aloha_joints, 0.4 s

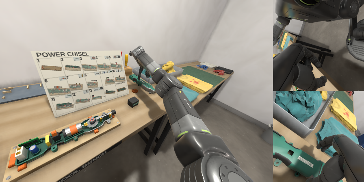R joints 106 45 -72 37 -143 99 -103, 606 -610 77, 0 0 -100, -7 -100 0, 78, tips 15 0 124, 24 93 126, 7 93 125, -10 40 66, -21 39 60. L joints 96 88 -58 128 142 -85 -81, 294 251 107, 26 -21 -94, 55 83 -3, 14, tips 15 -27 124, 16 -67 126, 6 -44 75, -10 -40 66, -21 -39 60. Torso joints 163. Base. Head -43 26. Camera 160 -63 400, 56 -62 -55, -67 -73 13
[1.684, 1.537, -1.017, 2.241, 2.481, -1.488, -1.419, 0.14, 0.015, -0.027, 0.124, 0.016, -0.067, 0.126, 0.006, -0.044, 0.075, -0.010, -0.040, 0.066, -0.021, -0.039, 0.060, 1.849, 0.779, -1.259, 0.650, -2.488, 1.734, -1.803, 0.81, 0.015, 0.000, 0.124, 0.024, 0.093, 0.126, 0.007, 0.093, 0.125, -0.010, 0.040, 0.066, -0.021, 0.039, 0.060, 0.163, 0.000, 0.000, 0.000, -0.752, 0.449]

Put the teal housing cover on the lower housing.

[1.684, 1.537, -1.017, 2.241, 2.481, -1.488, -1.419, 0.14, 0.015, -0.027, 0.124, 0.015, -0.067, 0.126, 0.006, -0.043, 0.075, -0.010, -0.040, 0.066, -0.022, -0.039, 0.059, 1.775, 0.804, -1.256, 0.695, -2.467, 1.699, -1.749, 0.81, 0.015, 0.001, 0.124, 0.024, 0.093, 0.125, 0.007, 0.093, 0.125, -0.010, 0.041, 0.067, -0.021, 0.039, 0.059, 0.163, 0.000, 0.000, 0.000, -0.751, 0.449]
